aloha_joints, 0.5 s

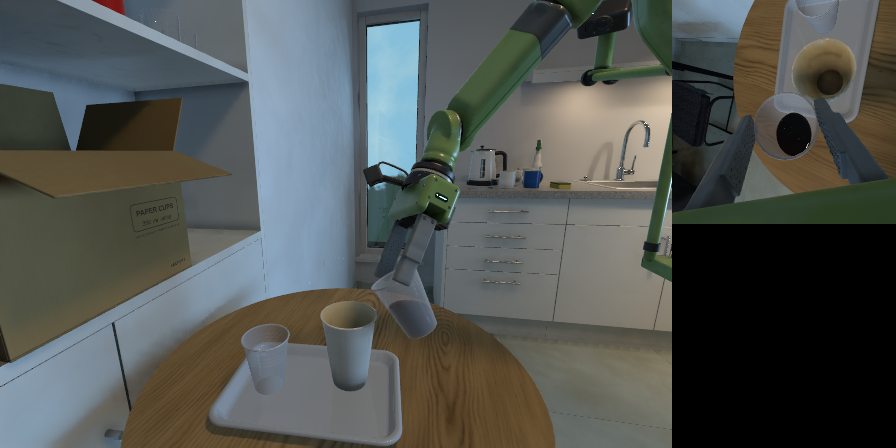R joints 7 31 109 47 41 94, 463 61 962, 33 45 -83, 42 -86 -30, 62. Camera 439 469 1130, 23 -95 -22, -97 -23 -3
[0.119, 0.547, 1.905, 0.815, 0.721, 1.645, 0.60]

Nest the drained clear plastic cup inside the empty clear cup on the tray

[0.117, 0.579, 1.882, 0.822, 0.721, 1.637, 0.58]
